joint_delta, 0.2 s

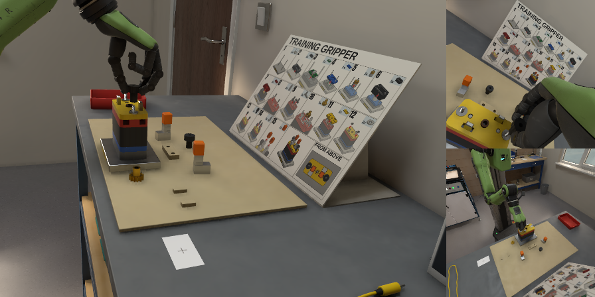R joints 22 12 107 -93 18, 565 -247 169, 0 0 -100, 95 -32 0, 15, tips 14 30 124, 24 59 126, 6 61 125, -10 41 58. Torso joints 816. Base. Camera 248 -919 340, 59 73 -36, 80 -60 9

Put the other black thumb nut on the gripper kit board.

R503501502494499485t503521493i497487495m500492496r500500500 B500500500
